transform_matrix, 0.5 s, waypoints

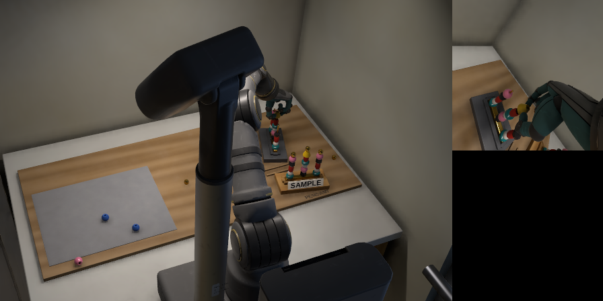R 538 -289 128, -7 -2 -100, 12 -99 1, 7, tips 15 25 91, 16 50 92, 6 38 54. Base. Camera -589 386 1160, 68 -31 -67, -38 -92 5
matrix: 0.990 0.119 -0.072 0.538 0.119 -0.993 -0.016 -0.289 -0.073 0.007 -0.997 0.128; gripper: 0.007; thumb: 0.015 0.025 0.091; index: 0.016 0.050 0.092; middle: 0.006 0.038 0.054
base: 0.000 0.000 0.000

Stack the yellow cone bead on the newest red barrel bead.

matrix: 0.990 0.120 -0.071 0.538 0.119 -0.993 -0.016 -0.289 -0.073 0.007 -0.997 0.119; gripper: 0.000; thumb: 0.014 0.027 0.089; index: 0.017 0.044 0.089
